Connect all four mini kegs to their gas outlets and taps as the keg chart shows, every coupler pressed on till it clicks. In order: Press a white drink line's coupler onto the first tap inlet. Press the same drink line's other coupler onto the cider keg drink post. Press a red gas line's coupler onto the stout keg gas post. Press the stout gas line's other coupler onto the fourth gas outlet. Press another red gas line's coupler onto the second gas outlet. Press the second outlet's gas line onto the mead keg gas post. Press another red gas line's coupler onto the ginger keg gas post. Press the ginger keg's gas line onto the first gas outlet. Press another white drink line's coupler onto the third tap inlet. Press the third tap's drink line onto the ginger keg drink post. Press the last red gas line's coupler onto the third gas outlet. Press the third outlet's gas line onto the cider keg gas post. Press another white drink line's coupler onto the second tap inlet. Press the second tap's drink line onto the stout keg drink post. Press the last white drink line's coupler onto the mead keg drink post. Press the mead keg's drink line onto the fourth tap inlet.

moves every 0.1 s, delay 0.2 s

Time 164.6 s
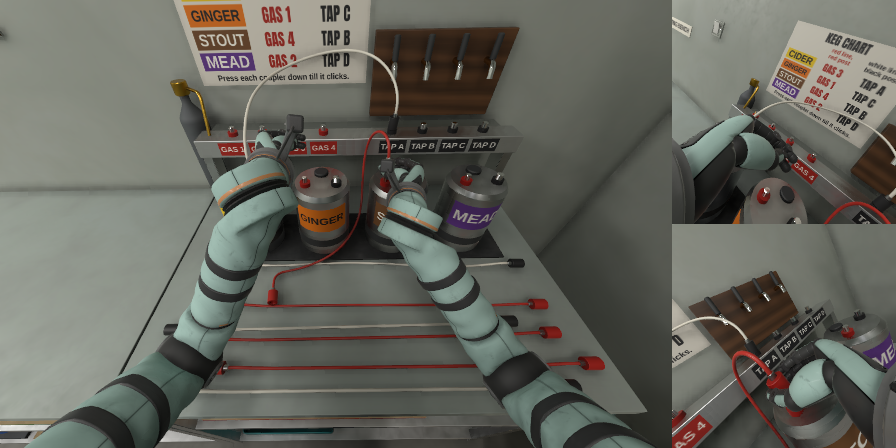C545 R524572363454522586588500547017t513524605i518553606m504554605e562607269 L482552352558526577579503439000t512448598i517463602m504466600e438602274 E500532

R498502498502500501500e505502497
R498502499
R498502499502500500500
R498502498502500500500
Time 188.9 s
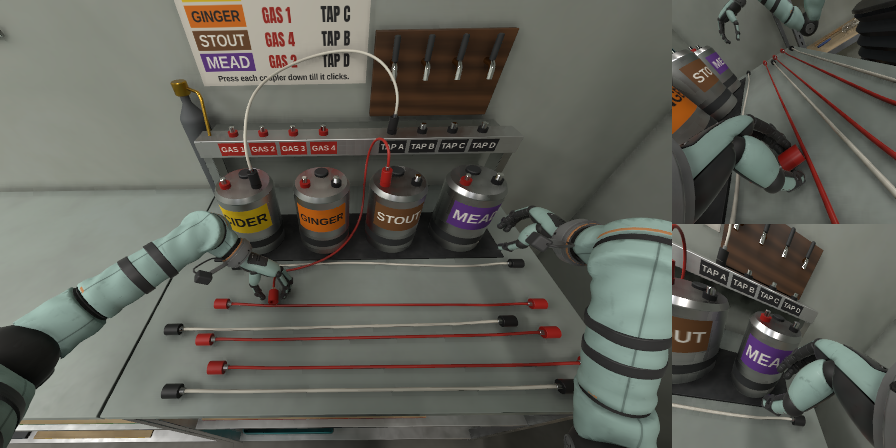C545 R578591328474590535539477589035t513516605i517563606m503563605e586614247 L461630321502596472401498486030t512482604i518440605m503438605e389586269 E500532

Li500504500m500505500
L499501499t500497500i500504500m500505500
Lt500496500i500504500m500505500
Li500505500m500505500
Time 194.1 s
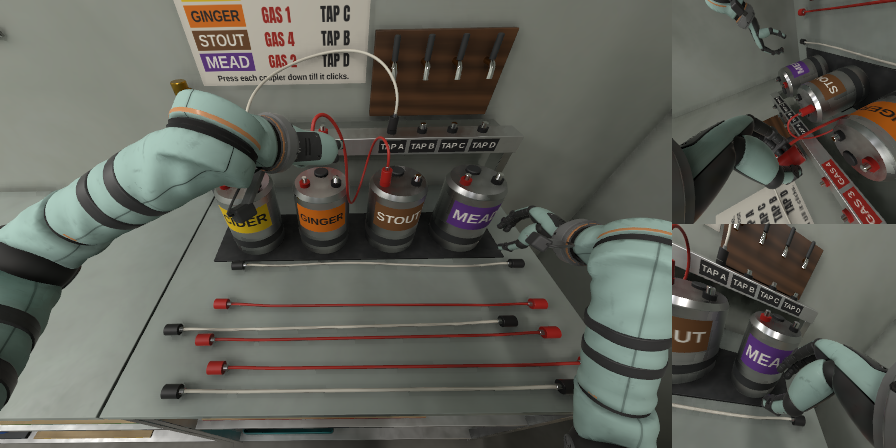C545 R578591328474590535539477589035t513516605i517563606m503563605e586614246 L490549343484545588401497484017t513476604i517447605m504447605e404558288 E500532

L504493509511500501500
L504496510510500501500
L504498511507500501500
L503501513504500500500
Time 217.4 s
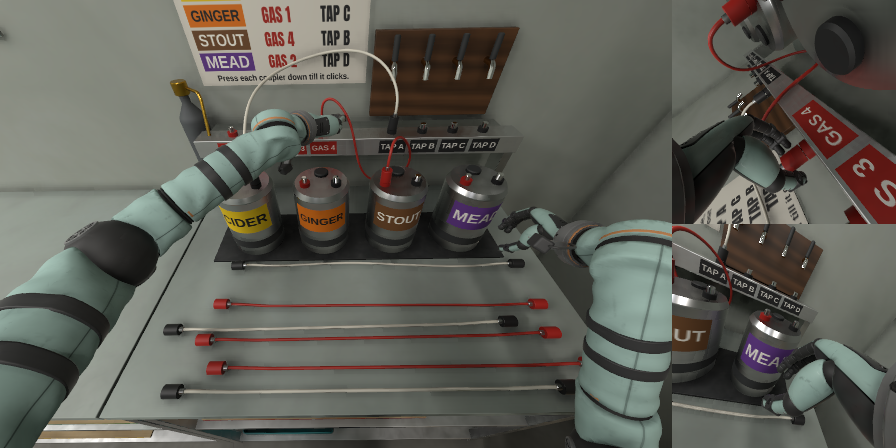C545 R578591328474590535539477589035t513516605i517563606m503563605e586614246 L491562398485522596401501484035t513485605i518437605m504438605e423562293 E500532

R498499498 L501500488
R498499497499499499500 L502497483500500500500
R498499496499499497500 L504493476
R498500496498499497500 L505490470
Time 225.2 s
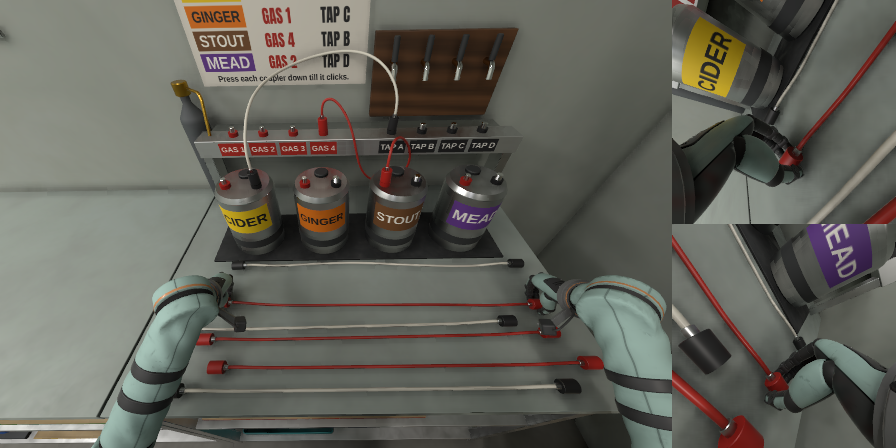C545 R607629314527596500500500600020t513520605i517552606m503553606e597614222 L432630317474597498502498400019t513477605i518445606m504445606e413624233 E500532

Rt502519494i500488496m500497498 Lt501483494i499510497m500505498
Rt502519494i499488496 Lt501484495m500506498
Ri499487496m501495498 Li500511497
hold
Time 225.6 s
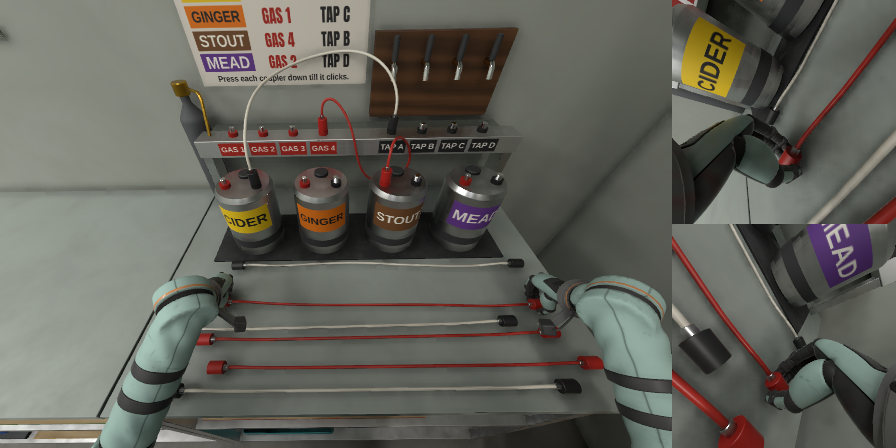C545 R607630314527596500500500600017t513523604i518551606m503553605e597614222 L432630317474597498502498400017t513475604i517445605m504445605e413624233 E500532

hold
R497495498m500495498 L499495498501499499500
R495489498501501501500 L500489498502499498500
R493482497502502503500 L502482497503498497500
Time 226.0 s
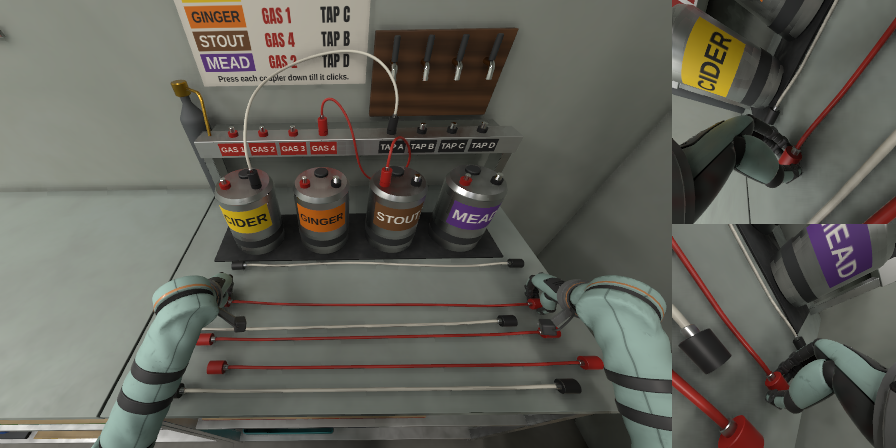C545 R607629314527596500500500600017t513523604i518551606m504553605e597614222 L432629317475597498503499400017t513475604i518446605m503445605e413624233 E500532

R491476497503503504500 L504476495504496497500
R492473497503503504500 L505476496504495496500e524499522
R495473497504504505500 L506479499505494495500e516496524
R497476498505505506500 L505482500506494494500e509495522
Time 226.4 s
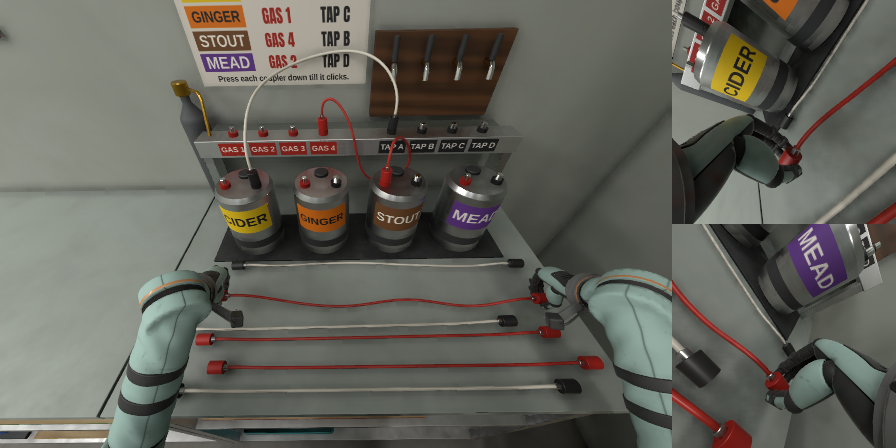C545 R604619313522598503504496600017t512523604i518551606m504553605e598614224 L435619316480598502508504400017t513475604i518446605m503445605e420625236 E500532

R497480499505505507500 L505485500506493494500e505494521
R498481499505505507500 L505486500506493494500e504494520
R498482500505506507500 L506486500506493494500
R498485500505506507500 L506487500507493493500e509495518
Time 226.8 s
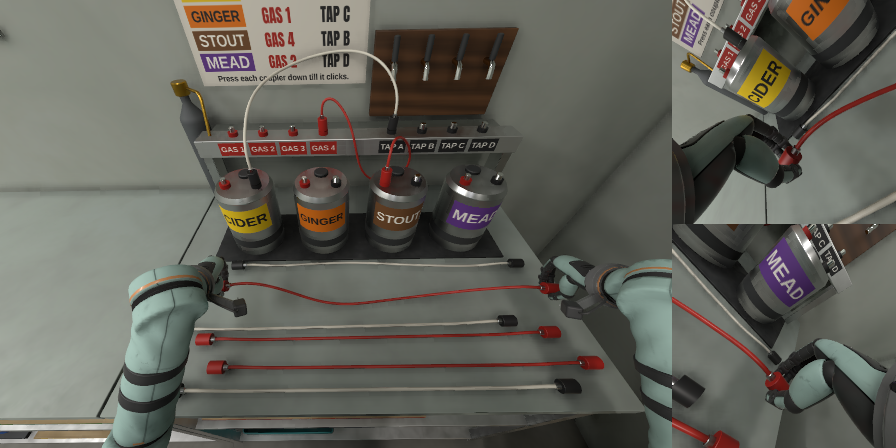C545 R603610313512599510512489599017t512523604i518551606m504553605e599613227 L438611317487599510519512403017t513475604i518446605m503445605e420623239 E500532

R498486500506505507500 L506488500507493493500e502494518
R497486501506505507500 L504489501507493494500
R496486502505506507500 L504489502507493494500
R497487502505506508500 L505490502506493493500e509495517
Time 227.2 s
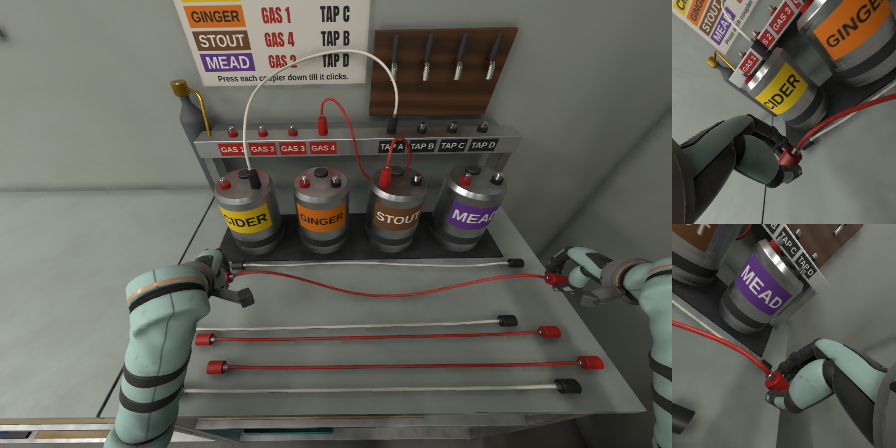C545 R603604314502598518522482596017t512523604i518551606m504553605e598613228 L441605318495598519531520407017t513475604i518446605m503445605e421623242 E500532

R498487502506506508500 L504491501506493493500e502493518
R497487502506506507500 L504491501507493494500
R496488503506505507500t503517495i499487495 L504491502507493494500
R497489504506505507500 L505492502507494493500
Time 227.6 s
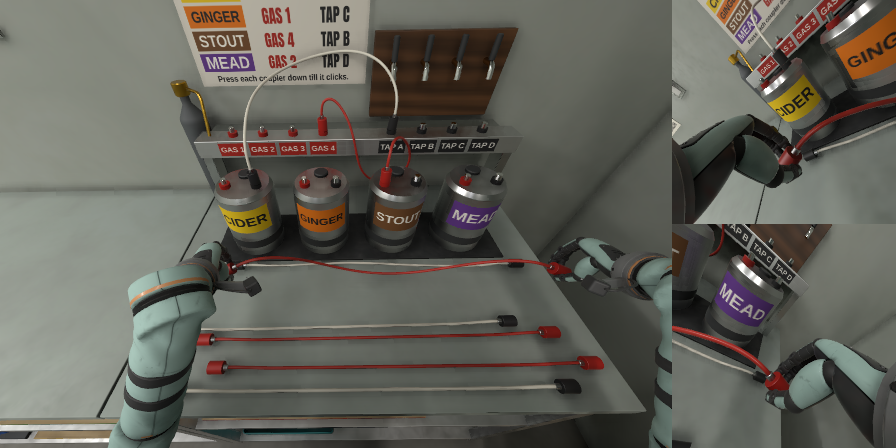C545 R601599316493596526534478591017t512523604i518551606m504553605e596613231 L444600319502596529543526413017t513475604i518446605m503445605e422622244 E500532

R497490504505506507500 L505493503507494493500
R496489504505506507500 L505493504506493494500
R496489504506505507500 L505493503506493494500
R497489503506505507500e490502513 L505492503507493493500
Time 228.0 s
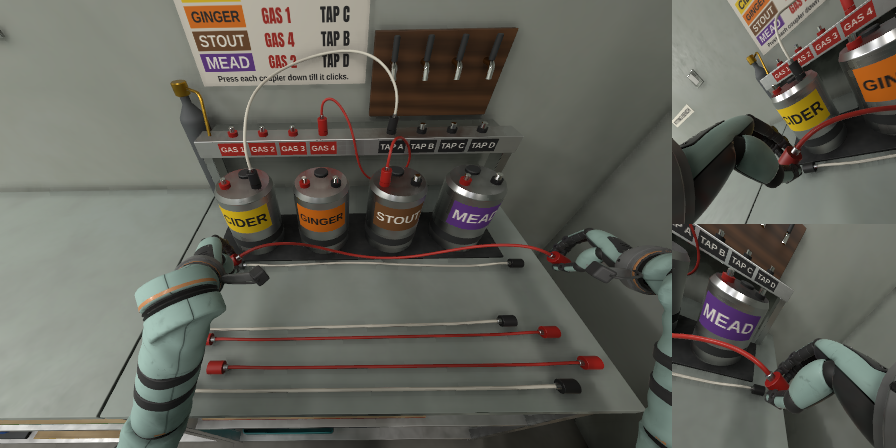C545 R600594319485593535544475586017t513522604i518551606m504553605e594614234 L447597321507592539554529421017t513475604i518446605m503445605e425622245 E500532

R497488503506506507500 L504492503507493493500
R497487504506506507500 L504492503507493494500
R497487504505506507500 L504492503507493494500
R497486503505506507500 L504491503507493493500e512493516
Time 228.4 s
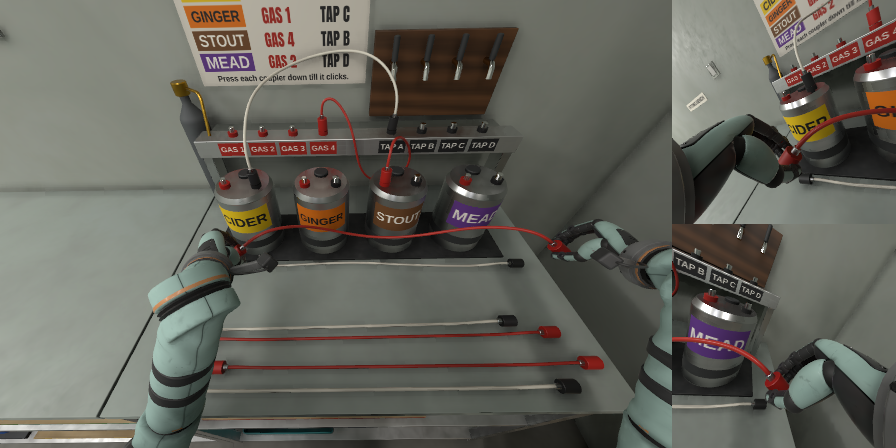C545 R600589322479587545554472580017t513522604i518551606m504553605e590615237 L450592323511586549565531431017t513475604i518446605m503445605e429622247 E500532

R496484503506505507500 L505489503507493493500
R495483504506505508500 L505489503507493494500
R495484504506506508500 L505490503506493494500
R496483503506506507500 L506490503506493494500
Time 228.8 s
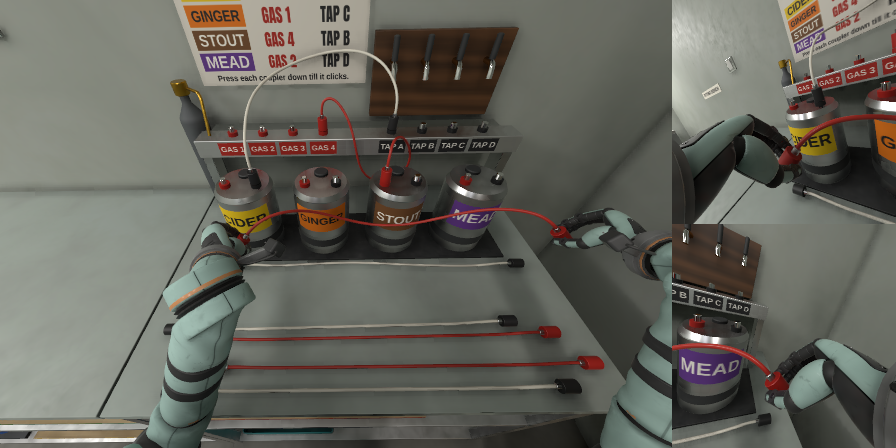C545 R598583325473580554564473572017t513522604i518551606m504553605e588615242 L452587326513579560576531442017t513475604i518446605m503445605e433621249 E500532

R497482503505505507500 L506489504507493494500
R498482504505505507500 L506487505507494493500
R499481505506505507500 L506486505507494493500
R500480505506506507500 L507486505507493494500e516487518
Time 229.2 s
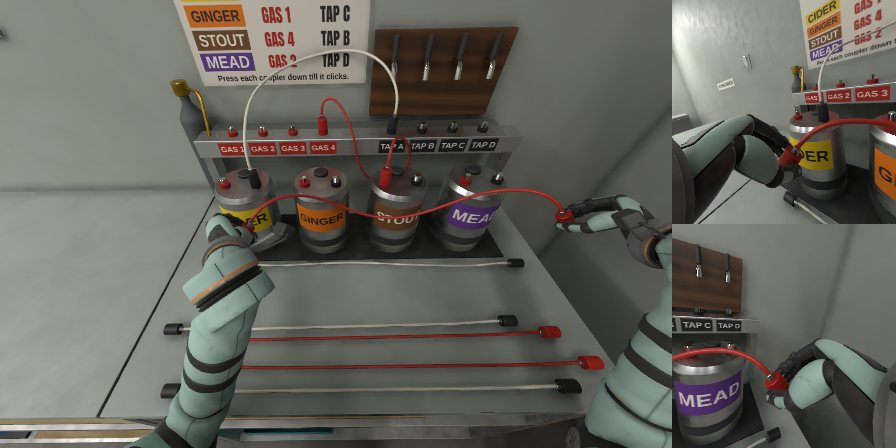C545 R598576328470572562573475564017t513522604i518551606m504553605e586613248 L456582328513572568584529454017t513475604i518446605m503445605e440619252 E500532

R500480505506506507500 L507486505507493494500
R500480504506505507500 L507486506507493494500e513486520
R500480504505505507500 L507487507507493494500e509484522
R500479506505506508500 L506486507507493493500e509483522
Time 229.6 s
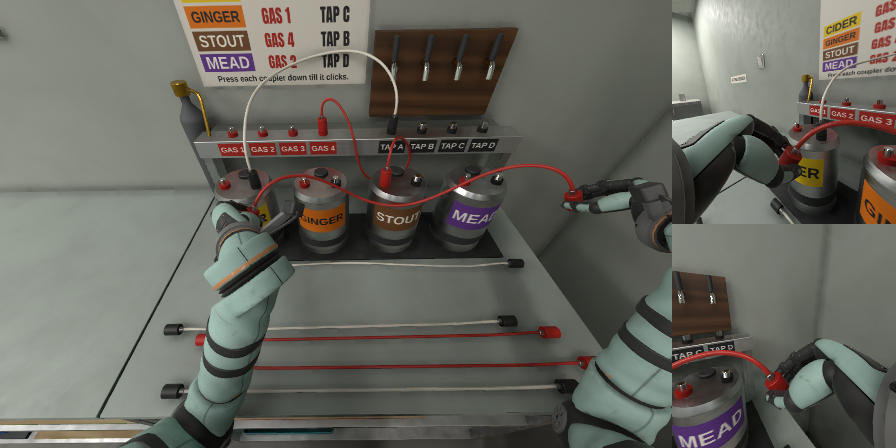C545 R599567331468562571580478555017t513522604i518551606m504553605e583611255 L459575332511563577591525466017t513475604i518446605m503445605e445616257 E500532

R500477507506506508500 L506485506507493493500e510482522
R500476506506505507500t504518495m500496499 L506485506507493494500e510482521
R500475506506505507500 L506485507507494494500e510481521
R501474507506506507500 L507486508507494494500e510480520
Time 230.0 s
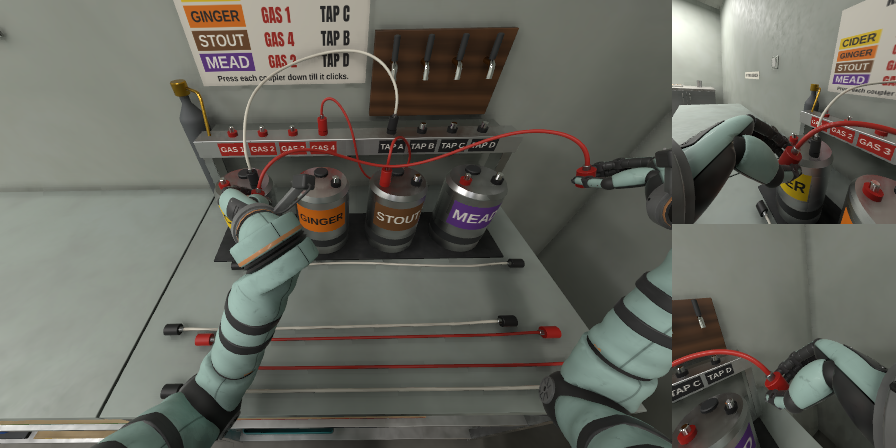C545 R600557335468553579587483546017t513522604i518551606m504553605e580606263 L463568335508554584596518479017t513475604i518446605m503445605e447610264 E500532

R502475507505506507500 L507486509507493494500e512478520
R502476507505505507500 L507485508506493494500e513477519
R502476508506505507500 L508484507507494493500e513477519
R502476508506506507500 L509484507507494493500e514476518
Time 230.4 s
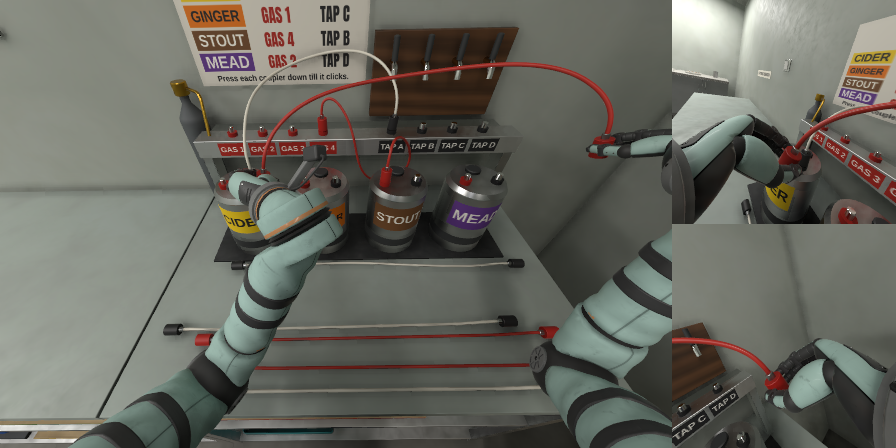C545 R602547339470543585592490538017t514522605i518551606m503553605e578599271 L466561340503545589599511491017t513475604i518446605m503445605e450604270 E500532

R502476507506506507500 L508485507507493494500e514475517
R501477506505505506500 L507486507506494495500
R500479505504504505500 L506488506505496496500
R499484504503503504500 L504491504504497496500
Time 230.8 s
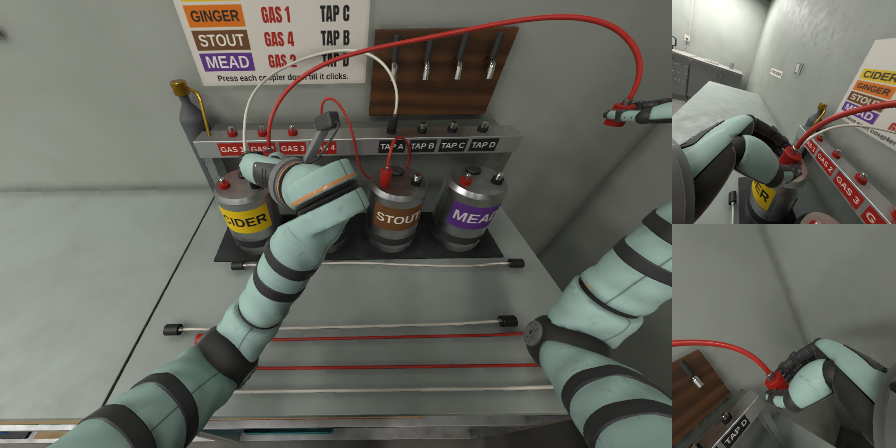C545 R604536344473532591596497529017t514522605i518551606m503553605e576592278 L470554344497535594600502502017t513475604i518446605m503445605e454597275 E500532

R499490502502502502500 L501494502502498498500
R498495500501501501500 L500497500501499499500
Rt502517495 L499499498
R497499498
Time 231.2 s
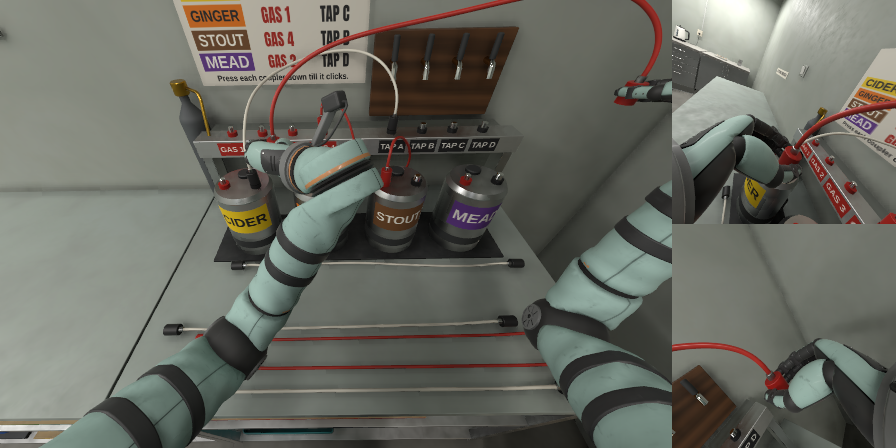C545 R605532346475528593597500526017t514523605i518551606m503553605e575588280 L471551346495532595600498506017t513475604i518446605m503445605e457594276 E500532

hold
hold
hold
hold
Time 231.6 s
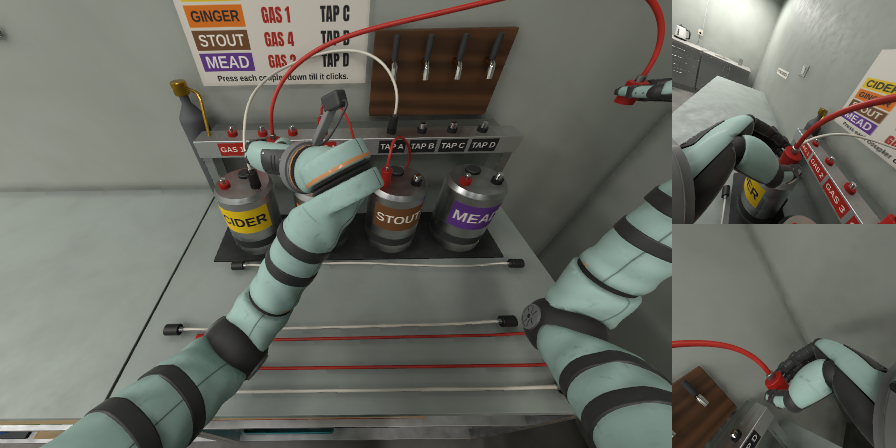C545 R605532346475528593597500525017t514522605i518551606m503553605e575589280 L471551346495532595600498506017t513475604i518446605m503445605e457594276 E500532

L499499498
hold
hold
hold
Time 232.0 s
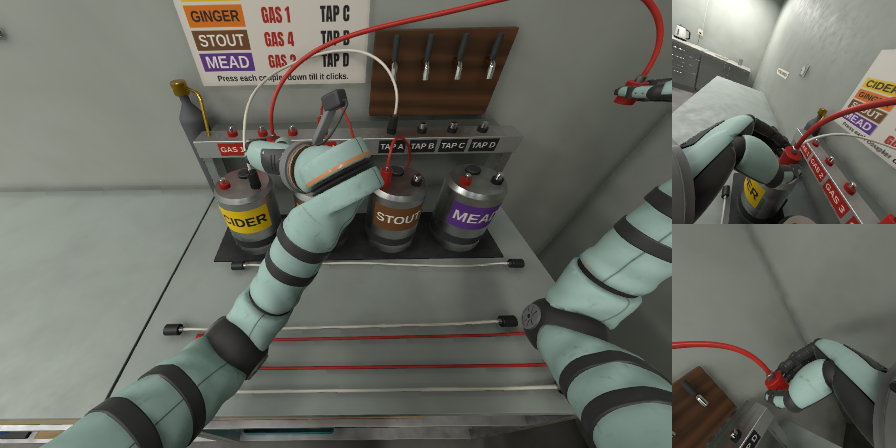C545 R605532346475528593597500525017t514522605i518551606m503553605e575589280 L471551346495532595600498506017t513475604i518446605m503445605e457594276 E500532

hold
R495501498 L499501503
R493505499 L499502507
R491510500 L500503512
R488514501 L501504516
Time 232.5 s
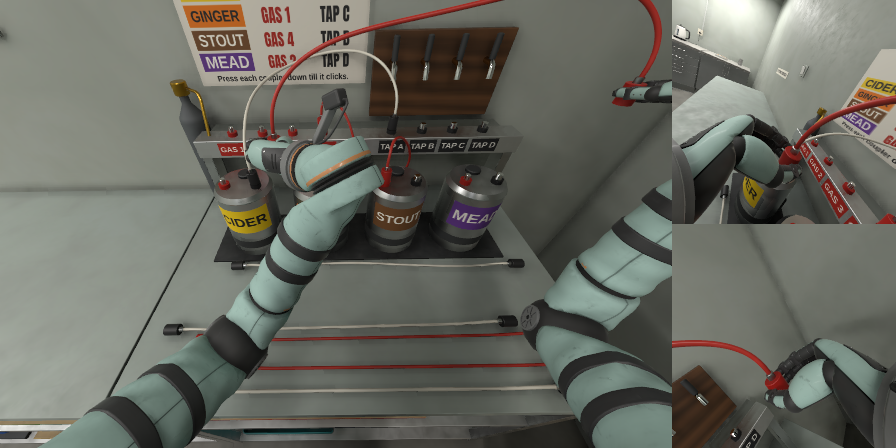C545 R604533346476528593597500525017t514522605i518551606m503553605e574590280 L472551348495532595600498506017t513475604i518446605m503445605e457593277 E500532

R486516501t501517495 L501505519
R484516502500499501500 L500505520
R484516502 L498505521
R484517501 L497506522
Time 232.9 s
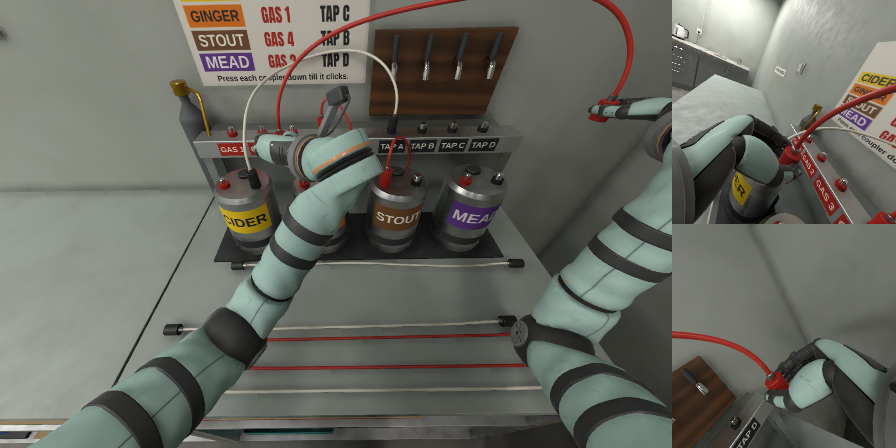C545 R599540348475528593597501526017t513523604i518551606m503553605e571596276 L472553357494532595600498507017t513475604i518446605m503445605e457590279 E500532

R484517502 L496505521
R484516503 L495504519
R483516503 L494503519e507479509
R482516504 L493503520
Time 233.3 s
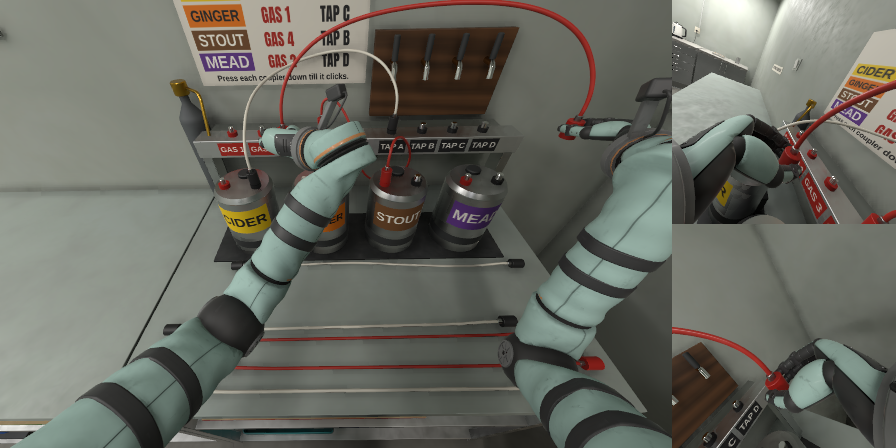C545 R593548349475528593597501526017t513523604i518551606m503553605e567603272 L471556367494532595600498507017t513475604i518446605m503445605e456586282 E500532

R482516505 L493502520
R483516505 L491501519501502499500t502486496i499511496
R483515504 L490499518
R483515504e507508488 L489498517501501499500e507472510
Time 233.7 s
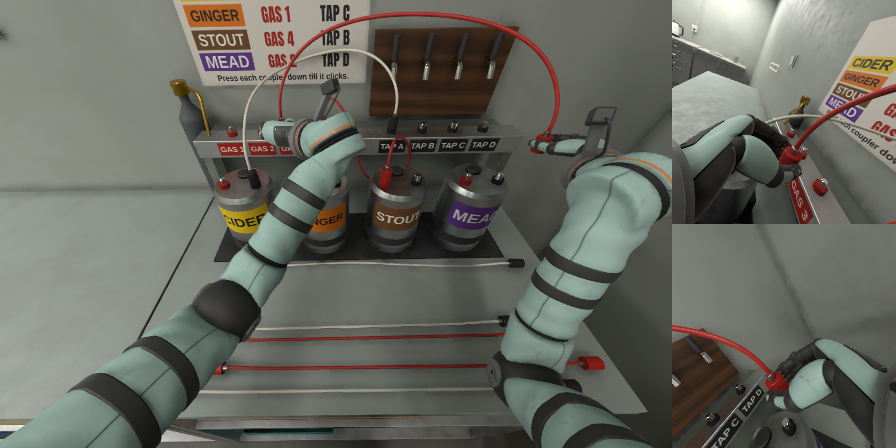C545 R587556352475528593597501526017t513523604i518551606m503553605e563608268 L469556378495532595600498506017t513475604i518446605m503445605e454582285 E500532

R483514505 L489496516502501499500
R483514506 L490495515503502499500
R483514508501499500500 L490493513
R484514510e513503494 L490492511503502498500
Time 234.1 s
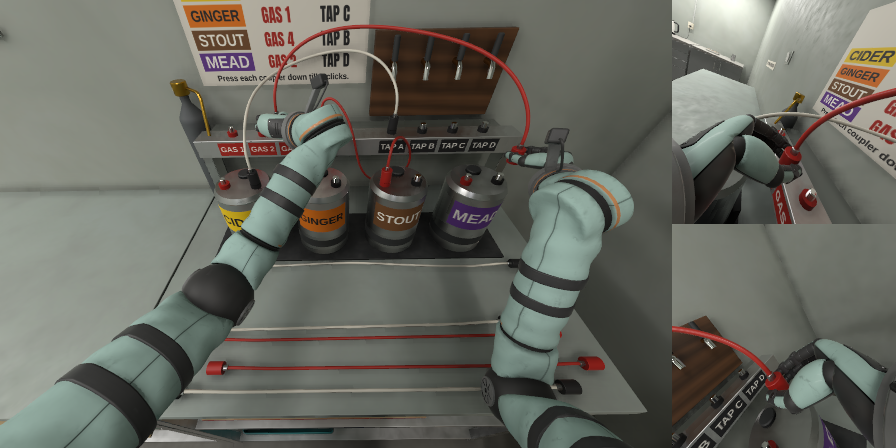C545 R580563355475528593597501526017t513523604i518551606m503553605e561611264 L464557387495531595600498506017t513476604i518447605m503445605e452576288 E500532

R484513510501500500500e519500496 L488490509
R484513510502500501500 L486488507
R485512509 L487487504504503497500t501483495i500510497
R486509508 L490485501
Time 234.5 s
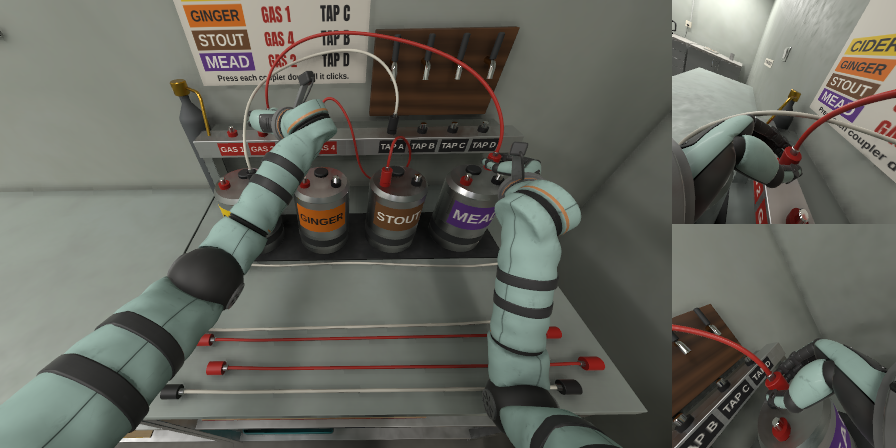C545 R574569360475525593597502526017t513523604i518551606m503553605e562613261 L457559395495532594600498506017t513476604i518447605m503445605e449571290 E500532

R489506506 L496484498
R492504503 L500484495
hold
R498500499501500500500 L507482492
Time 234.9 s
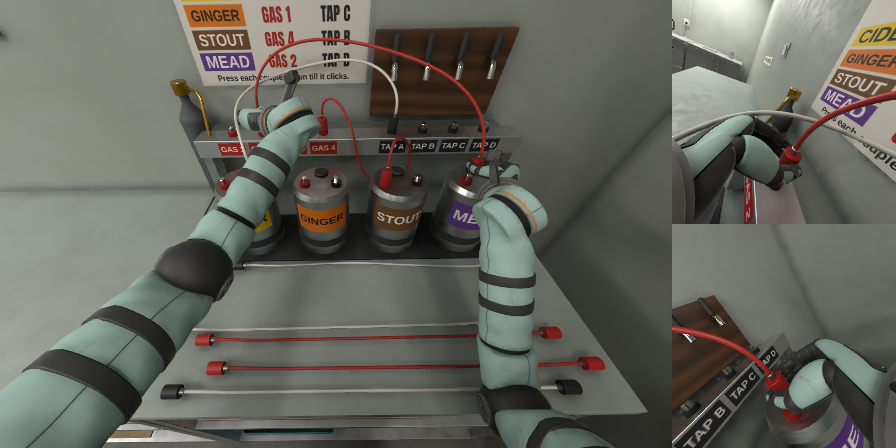C545 R570572363474525593597502526017t513523604i518551606m503553605e560613261 L451560398495533594600497506017t513475604i518447605m503445605e446570291 E500532

hold
hold
R497499498
hold
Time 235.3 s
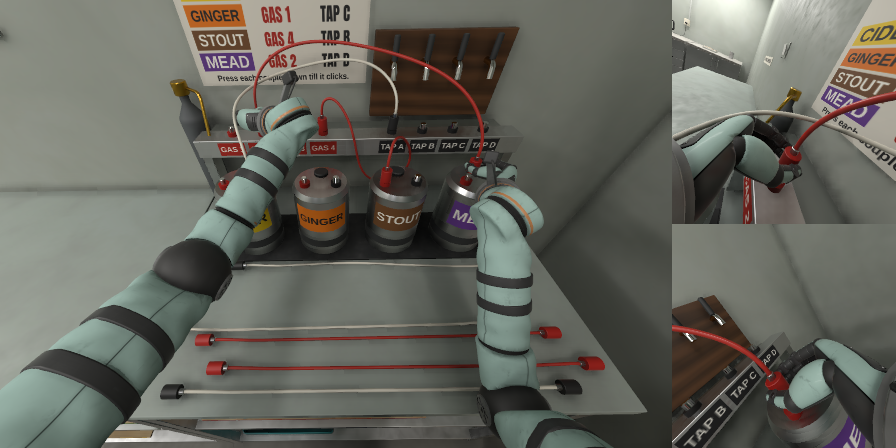C545 R570572363474524594597502526017t513523604i518551606m503553605e560614261 L451560398495533594600497506017t513475604i518447605m503445605e446570291 E500532

hold
hold
L509481491
L510480491
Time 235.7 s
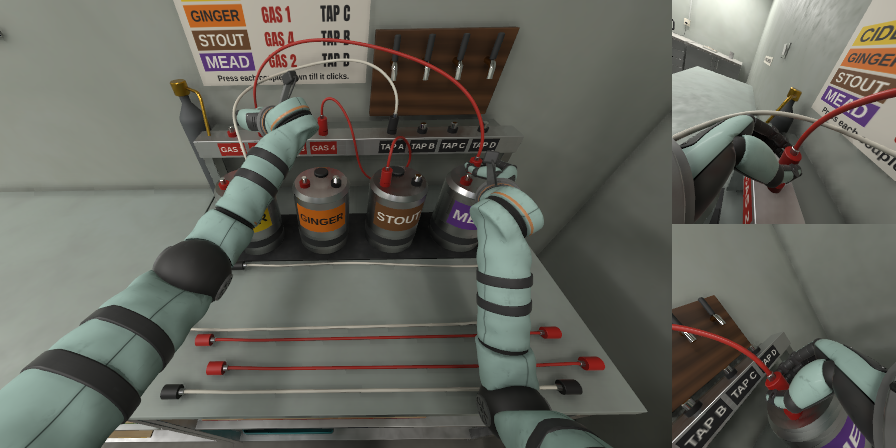C545 R570572363474524594597502526017t513523604i518551606m503553605e560614261 L451560398495533594600497506017t513475604i518447605m503445605e446570291 E500532

hold
L508481492
hold
hold
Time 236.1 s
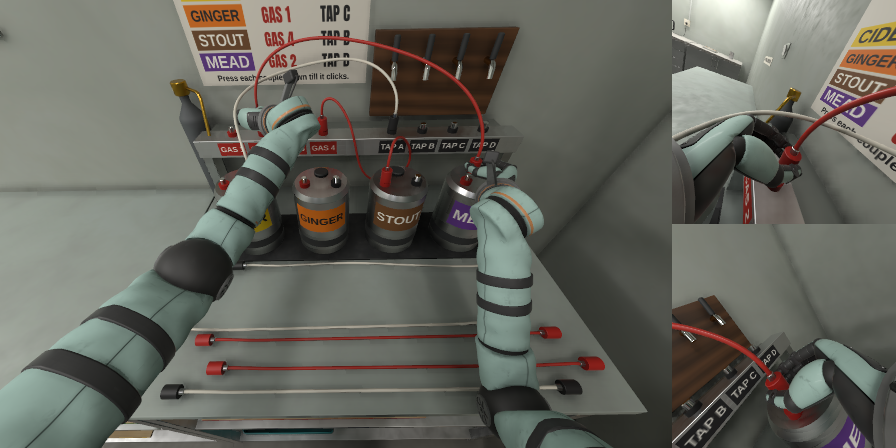C545 R570572363474524594597502526017t513523604i518551606m503553605e560614261 L452559398495533594600497506017t513475604i518447605m503445605e446569291 E500532

hold
Rt503517495
hold
L507481491505504498500
L507481491504504497500
L507483492
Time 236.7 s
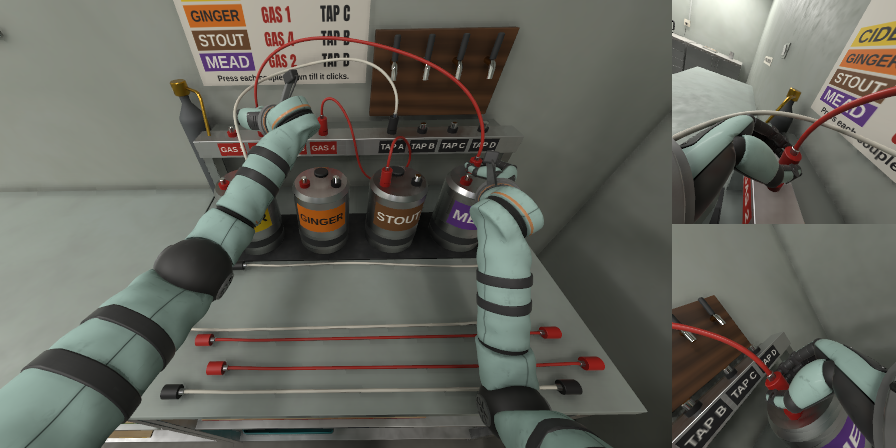C545 R570572363474524594597502526017t513523604i518551606m503553605e560614261 L451559398495533594600497506017t513475604i518447605m503445605e446569291 E500532

L507484492504503498500
L507484492503503498500
L507484492
L508485492
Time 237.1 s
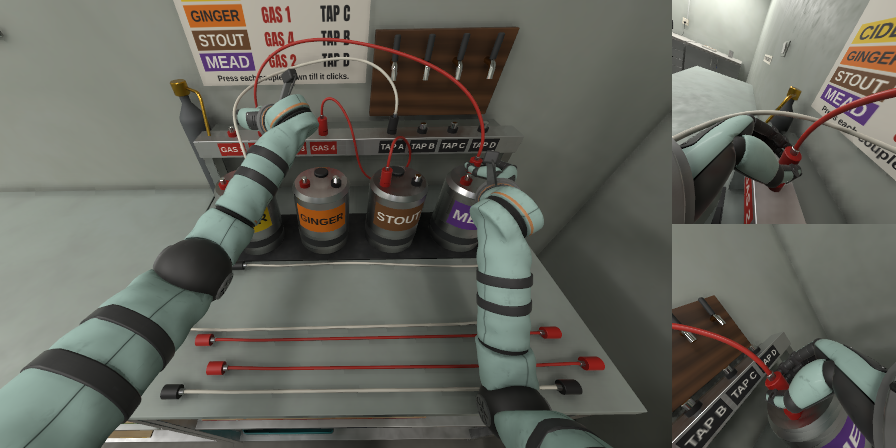C545 R570572363474524594597502526017t513523604i518551606m503553605e560614261 L451560398496536593600497506017t513475604i518447605m503445605e446569291 E500532

L508485492505504498500
L508484492
L508484492
hold
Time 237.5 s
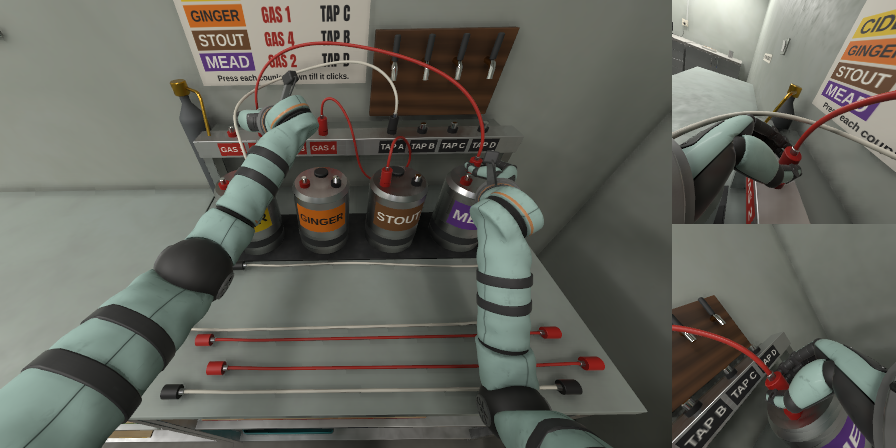C545 R570572363474524594597502526017t513523604i518551606m503553605e560614261 L451561398496537593600496505017t513475604i518447605m503445605e446569291 E500532

hold
hold
hold
hold
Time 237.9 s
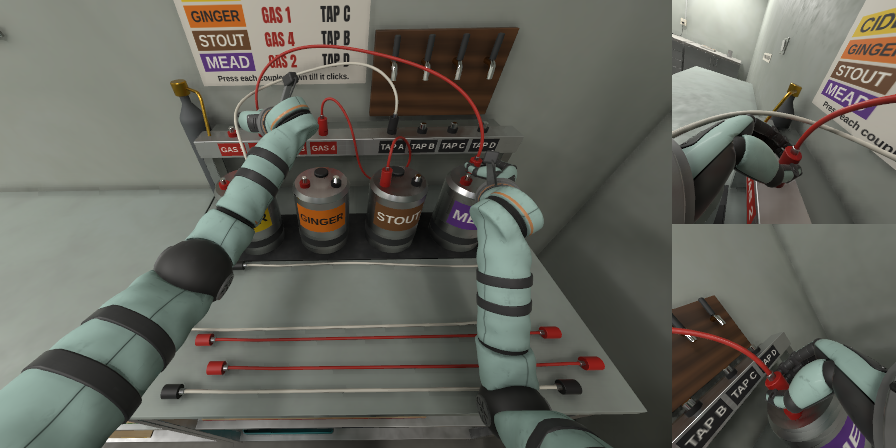C545 R570572363474524594597502526017t513523604i518551606m503553605e560614261 L451562398497537593600496505017t513475604i518446605m503445605e446569291 E500532

hold
hold
hold
L507483492
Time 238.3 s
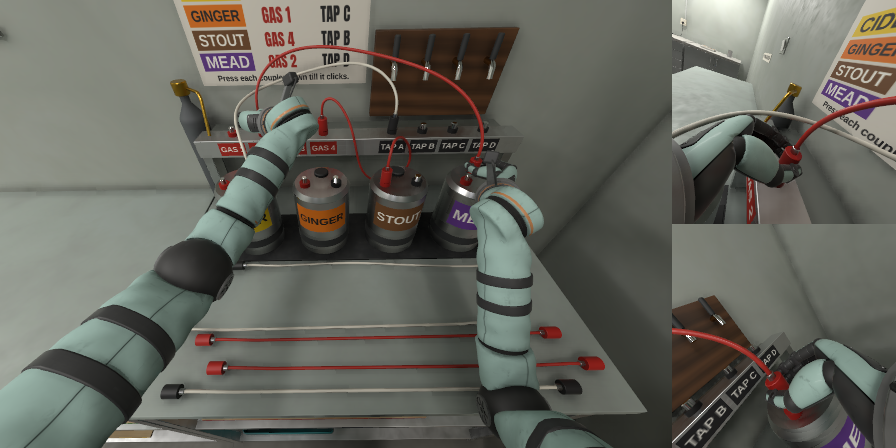C545 R570572363474524594597502526017t513523604i518551606m503553605e560614261 L451562398497537593600496505017t513475604i518446605m504445605e446569291 E500532

L506484492
L506484493
L506484493
L507485492
hold
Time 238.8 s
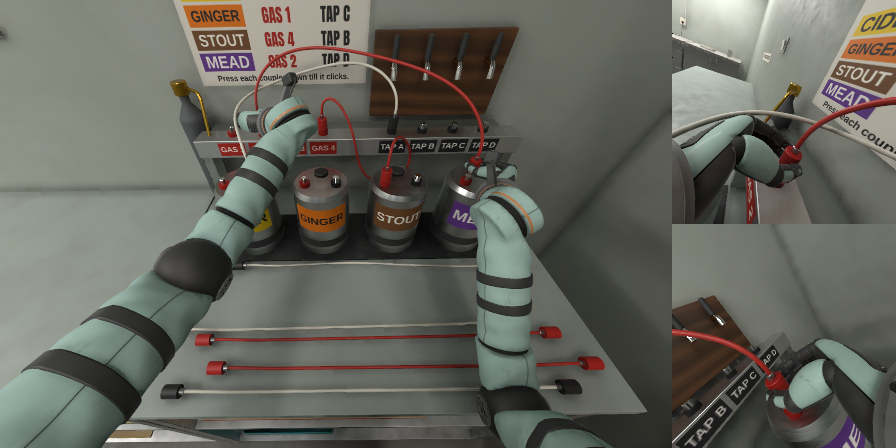C545 R570572363474524594597502526017t513523604i518551606m503553605e560614261 L451562398497537593600496505017t514475605i518446605m504445605e446569291 E500532

hold
L507484493
hold
hold
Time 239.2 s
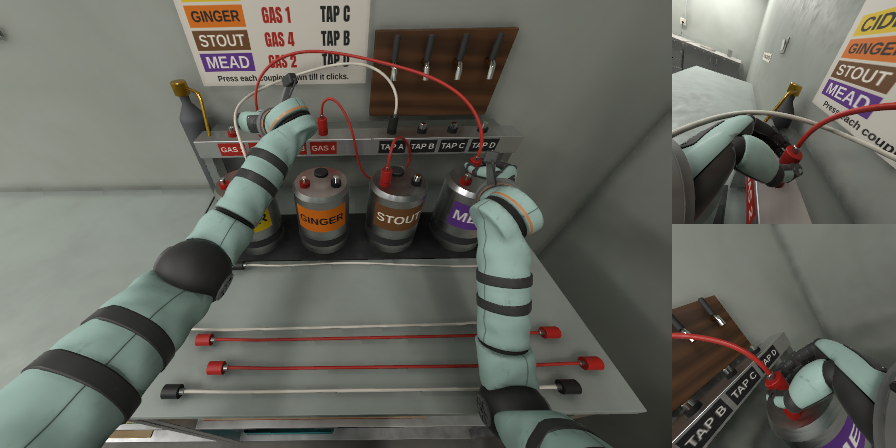C545 R570572363474524594597502526017t513523604i518551606m503553605e560614261 L451562398497537593600496505017t514475605i519446605m504445605e446569291 E500532

hold
hold
hold
Lt501479492i499514495m500507498
